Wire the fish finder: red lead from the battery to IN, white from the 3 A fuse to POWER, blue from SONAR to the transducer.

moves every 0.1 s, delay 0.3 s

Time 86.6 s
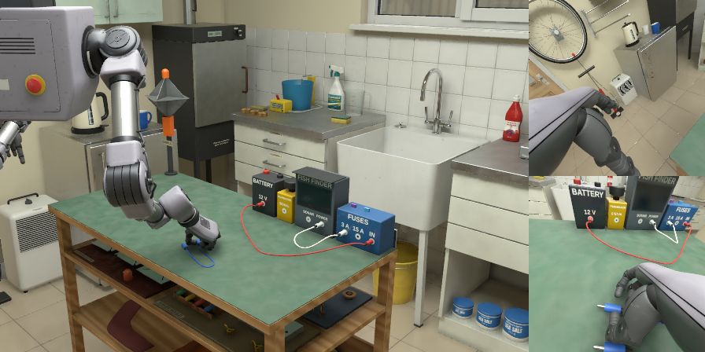C519 R452687638476590537596515525013t516527608i523566609m505543574r489540566l473538559e424604543 L286640721514599510550502413096t515512623i526395624m505394625r484394622l460398603e297622619

Rt500503500i500495500
Ri500495500
Rt500502500i500495500
Rt500503500i500495500
Rt500503500i500495500
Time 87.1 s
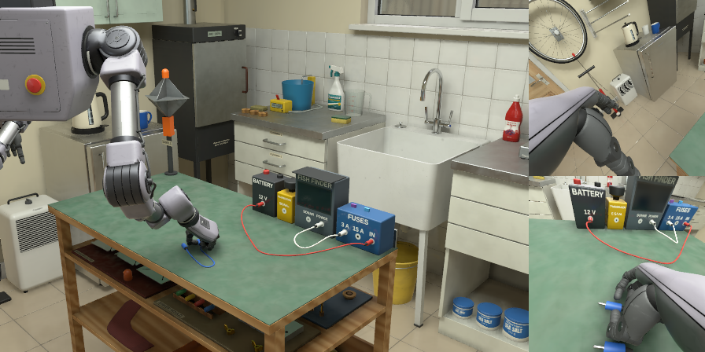C519 R452687638476590537596515525006t516531609i522560609m505543574r489540566l473538559e424604543 L286640721514599510550502413096t515512623i526395624m505394625r484394622l460398603e297622619

Rt500501499i500499499
Rt501506496i500495496m500500498r500500498l500500499
Rt501511494i499491493m500500497r500500497l500500497
Rt501512494i499489493m500500497
Rt502513494i499488493m500500497r500500497
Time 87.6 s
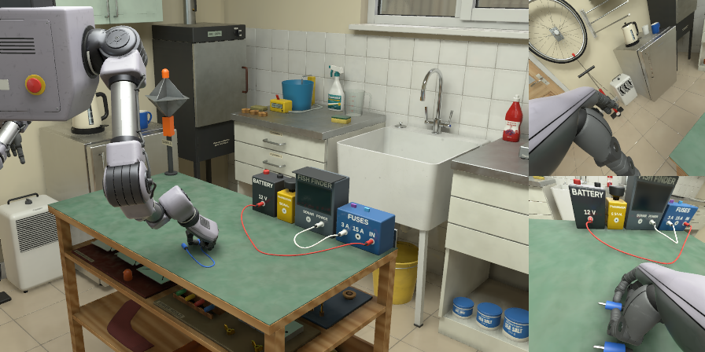C519 R452687638476590537596515525002t516533609i522555610m505543574r489540566l473538559e424604543 L286640721514599510550502413096t515512623i526395624m505394625r484394622l460398603e297622619

Rt502511496i499489495m500500497r500500497l500500498
Rt502507498i500493497m500500497l500500498
Rt502505498i500494497m500500497r500500497l500500498
Rm500500497l500501498
R500498500m500500497r500501497l500501498
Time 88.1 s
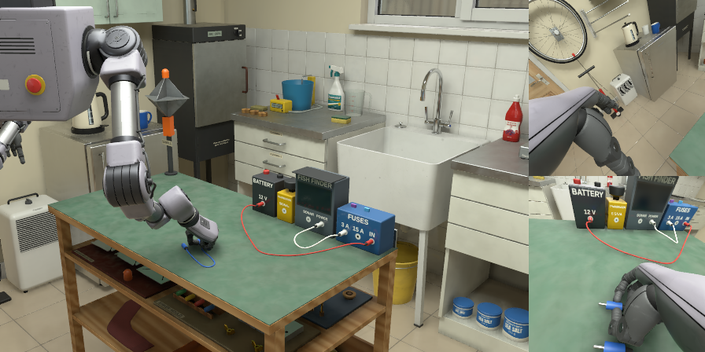C519 R452687638476590537596515525001t515534608i522555609m505544570r489540562l473538556e424604543 L286640721514599510550502413096t515512623i526395624m505394625r484394622l460398603e297622619

R499491500500502500500m500500497l500501498
R501483500500504499500
R505475501501507499500t501506497m500501498r500501499l500501498
R514474503501511499500t501507497
R529481505501517498500i499493496r500501499l500501499
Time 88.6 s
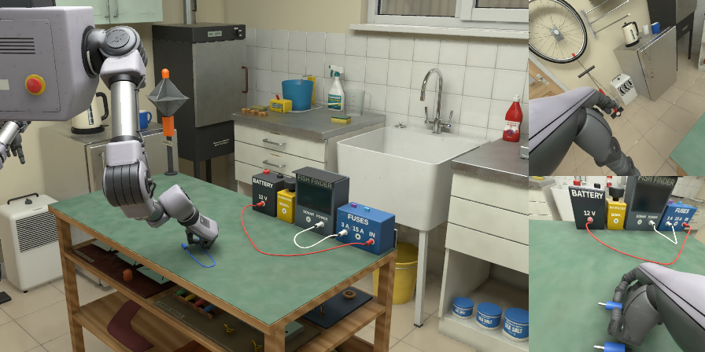C519 R452684638477590537596515523001t516533608i522555610m505544565r488541557l473539552e424603542 L286640721514599510550502413096t515512623i526395624m505394625r484394622l460398603e297622619

R541489508501522497500t501509496i499492494r500501499
R549494509500525496500t502510496i499490494r500501499
R551496508500526496500t502512495i499489493
R550497507500526496500t503513494i499488492
R550497508500526496500
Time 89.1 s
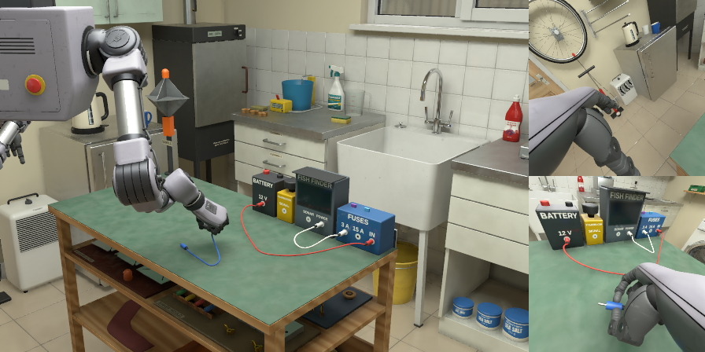C519 R467674641492590543599512494001t515533608i522555609m505545563r488542556l472540551e435604546 L286640721514599510550502413096t515512623i526395624m505394625r484394622l460398603e297622619

R551497509499527496500
R551497508498527496500
R550498507498526496500
R550498508498526496500
R546500509498525497500
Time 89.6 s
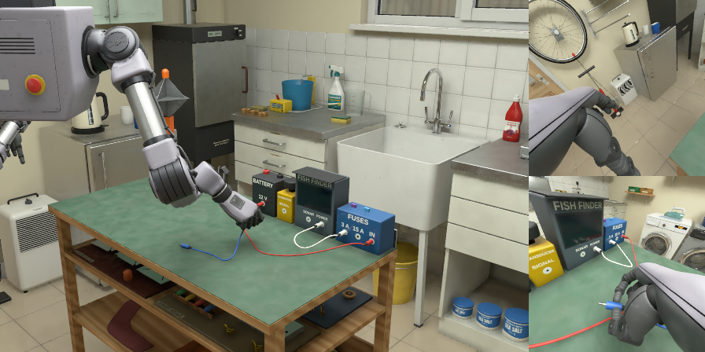C519 R493673644517589541587506452001t515534608i522555610m505545563r488543556l472540551e448607559 L286640721514599510550502413096t515512623i526395624m505394625r484394622l460398603e297622619

R540505510498521498500
R530513512498516498500
R518517512498510499500
R509514508499505499500
R505508504500503499500
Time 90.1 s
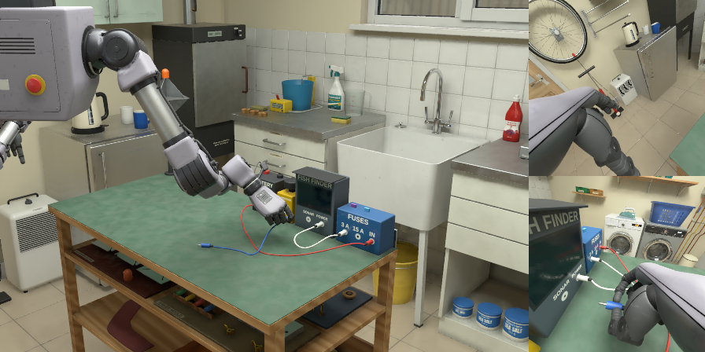C519 R519673648537589527558501418001t515534608i522555610m505545563r488543556l472540551e458610583 L286640722514599510550502414096t515512623i526395624m505394625r484394622l460398603e297622619

R503505501
Rt502508497i500492495m500501499
Rt502505498i500494496
hold
hold
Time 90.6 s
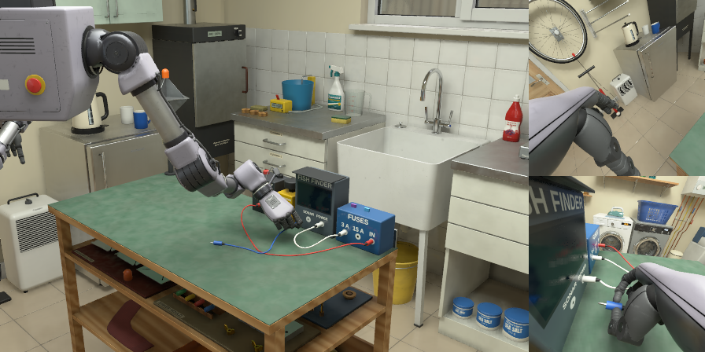C519 R525679651541589521548499412001t515534608i522555610m505545563r488543556l472540551e456613595 L286640721514599510550502414096t515512623i526395624m505394625r484394622l460398603e297622619

R504501504500499500500t501507497i499493495
R509501508500498500500i499492495
R512500511500498500500t501508497
R513499511500498501500
R510500509
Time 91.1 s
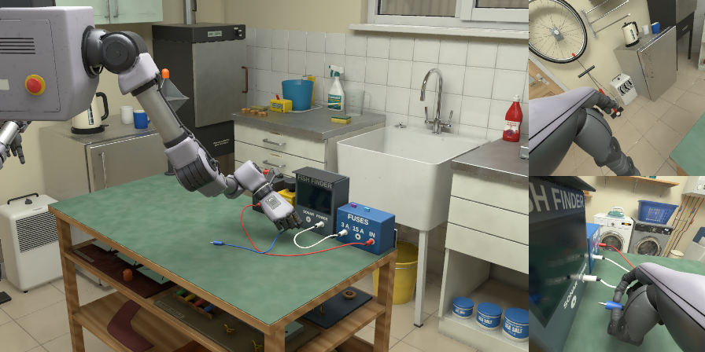C519 R526679652541589521549499413002t516533608i522555610m505546562r488543556l472540551e456613596 L286640721514599510550502413096t515512623i526395624m505394625r484394622l460398603e297622619

R507500507
R505500505
R504500504
R502499502
R500498501
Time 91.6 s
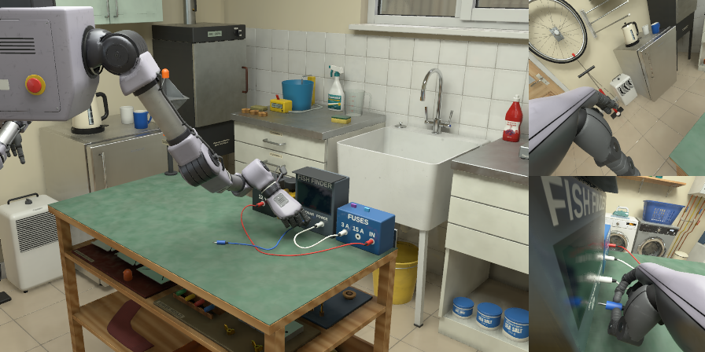C519 R531680657539589522551499414002t515533608i522555610m505546562r488543556l472540551e458612603 L286640721514599510550502414096t515512623i526395624m505394625r484394622l460398603e297622619

R499496501
R499495501
R500498501
R501502501
R502502502
